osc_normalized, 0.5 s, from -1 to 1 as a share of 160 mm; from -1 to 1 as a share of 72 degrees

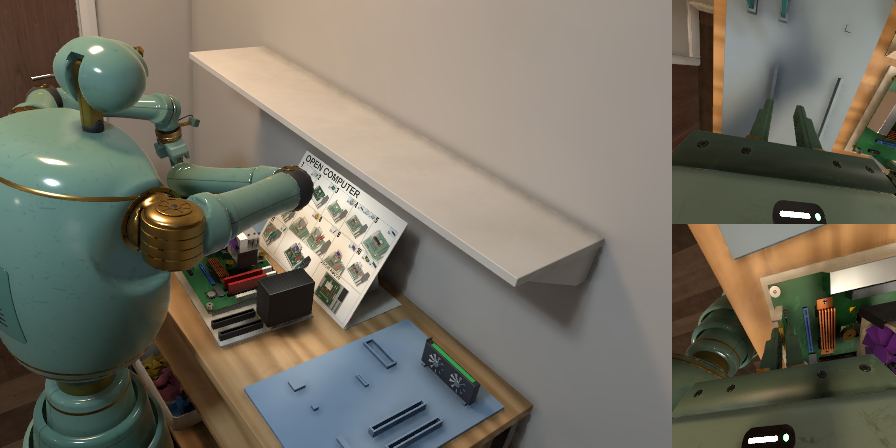R 318 58 87, 0 1 -100, 96 -28 0, 7. L 485 315 146, 20 -4 -98, -23 -97 0, 29. Base. Camera -404 -942 964, 68 51 -53, 66 -75 11

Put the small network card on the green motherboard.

[0.002, -0.006, -0.038, 0.000, 0.000, 0.000, 1.00, 0.000, 0.000, 0.000, 0.000, 0.000, 0.000, 0.47, 0.000, 0.000, 0.000]
